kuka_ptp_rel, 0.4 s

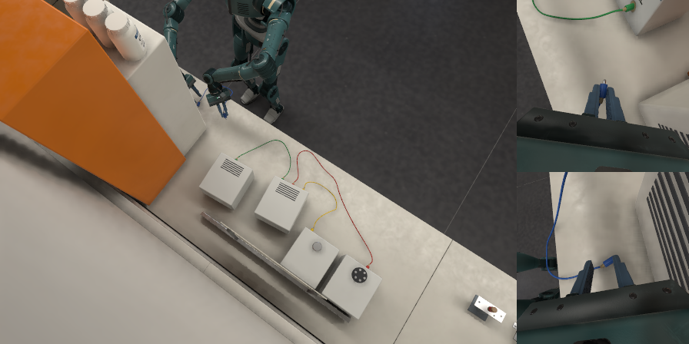R joints 66 5 -75 54 -86 66 -61, 534 81 50, -10 56 -82, 99 17 0, 35. L joints 100 33 -126 99 -113 83 136, 508 273 90, 24 52 -82, 90 -43 0, 13. Torso joints 503. Base. Camera 902 1011 1711, -17 -23 -96, -70 71 -5

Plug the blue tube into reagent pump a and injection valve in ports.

R: PTP_REL {A1 -0.35, A2 2.62, A3 -3.62, A4 9.73, A5 -9.90, A6 -10.60, A7 27.12}
L: GRIP(0.0)
